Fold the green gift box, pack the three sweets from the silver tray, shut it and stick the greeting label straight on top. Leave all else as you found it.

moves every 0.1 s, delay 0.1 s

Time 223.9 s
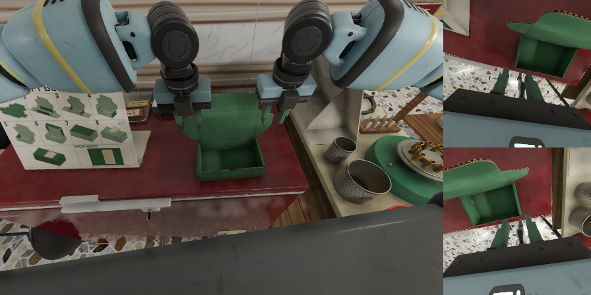C552 R534580332500599511600499509034e606538301 L480580327497600509600502509034e412529288 E492552

R500481500e495487491 L500481500e506491491
R500485500499500500500e494489490 L500485500499500500500e507493489
R500491500e494492489 L500491500e509496488
R500499500498500500500e494503493 L500500501498500500500e507507493
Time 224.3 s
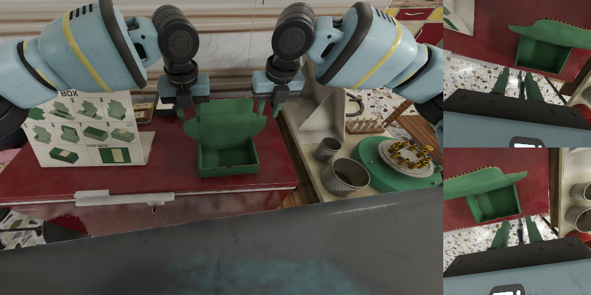C552 R533584343500599510600499509034e602544307 L478584338497600508600502509034e413537294 E492552

R500505500e496510499 L500505500e503513499
R501506501499500499500
hold
L500495500
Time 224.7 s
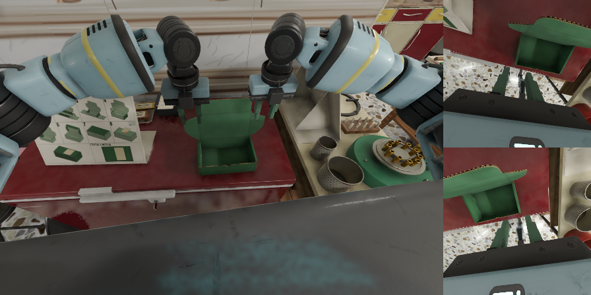C552 R533587344501600508600498509034e601547308 L478587339497600506600502509034e414541295 E492552

hold
B500501502
B502503510
B504507523
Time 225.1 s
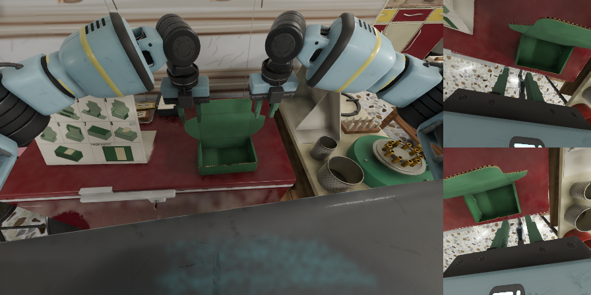C552 R533587345501600509600499509034e600547308 L478587339497600506600503509034e414541296 E492552

B506511536
B507515547
B509518556
B510521564
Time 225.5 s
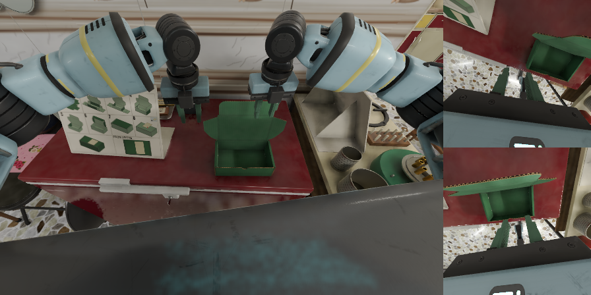C552 R533587344501600508600498509034e601547308 L478587339497600506600503509034e414541295 E492552

B510523570
B511524574
B511524576
B511524575
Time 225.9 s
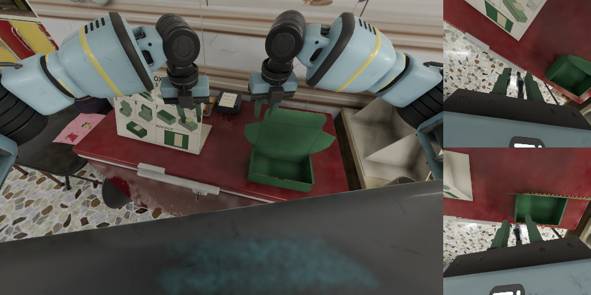C552 R533587344501600508600498509034e601547308 L478587339497600507600502509034e414541295 E492552

B511523572
R500499499 B510521567
B509519560
B507516550
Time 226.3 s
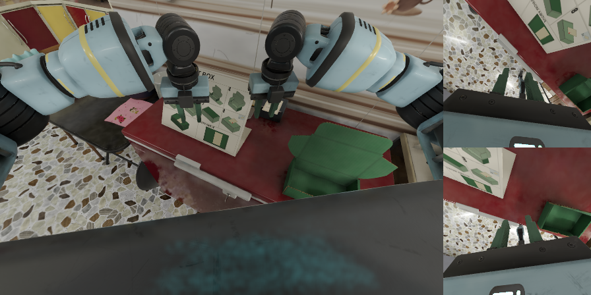C552 R533587344501600508600498509034e601547308 L478587339497600506600502509034e414541295 E492552

B506513541
B505509530
L501499500 B503505517
B503502508
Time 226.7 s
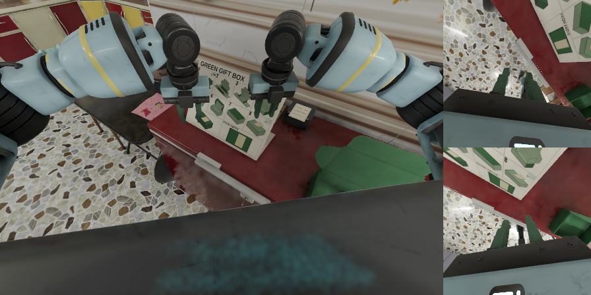C552 R533587344501600509600498509034e601547308 L478587339497600506600502509034e415541295 E492552

B509501512
B520501527
B532503543
B542505555
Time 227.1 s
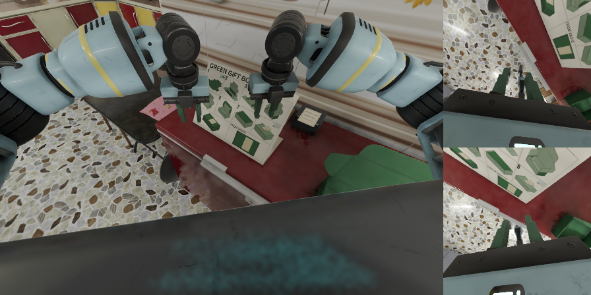C552 R532586345501600509600499509034e600547309 L478586339497600507600503509034e413541297 E492552

B549506564
B551507568
B550507567
B546506562
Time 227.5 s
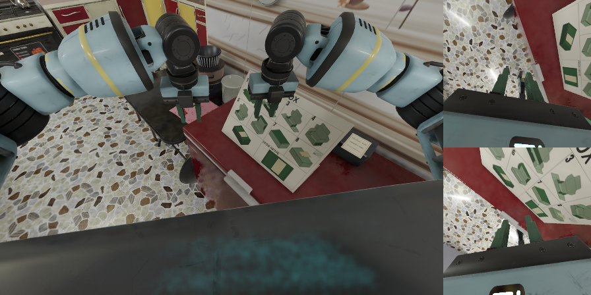C552 R532587344501600508600498509034e600547308 L478587339497600507600503509034e414541295 E492552

B538505553
B529504541
B518502526
B507500509
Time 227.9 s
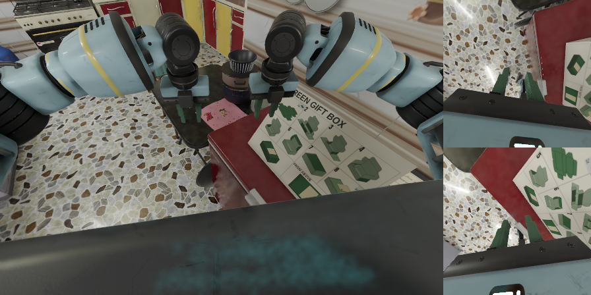C552 R533587344501600508600498509034e601547307 L478587339497600506600502509034e415541294 E492552

hold
hold
hold
hold
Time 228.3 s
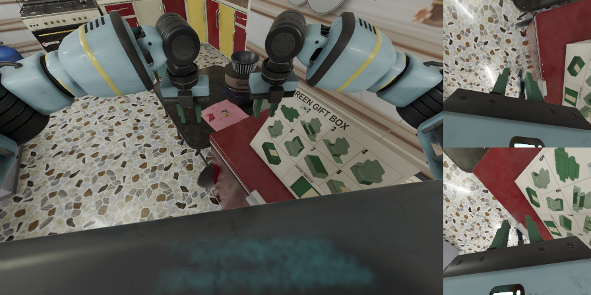C552 R532587345501600509600498509034e600547309 L478586339497600507600503509034e414541296 E492552

hold
hold
hold
R506499498500504501505
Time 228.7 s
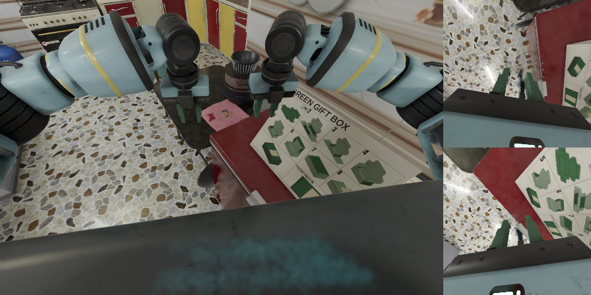C552 R533587344501600509600498509034e601547308 L478586339497600507600503509034e414541296 E492552

R512497497499508502504
R518495495498513503500
R522494493498516503503
R524494492498517503500
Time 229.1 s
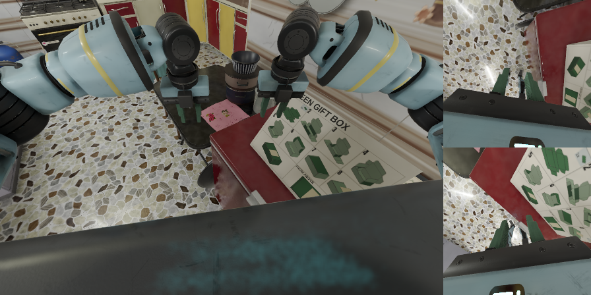C552 R540585342498600507600502491041e607547304 L478587339497600507600502509034e414541295 E492552

R525494492498518504503
R525494492498518504500
R525493493498518503500
R524494493498517503500
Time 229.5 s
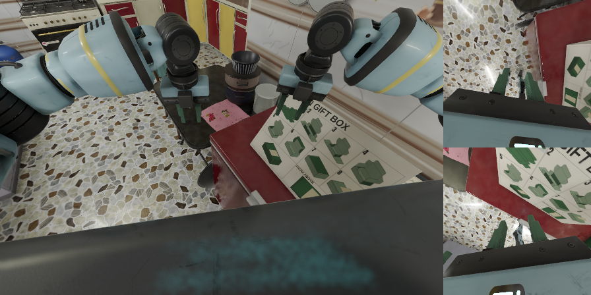C552 R551582339495600505593507464044e617547297 L478586339497600507600502509034e414541295 E492552

R524494493499518504505
R525493493498518504500
R525493493498517503503
R525493492498517503500
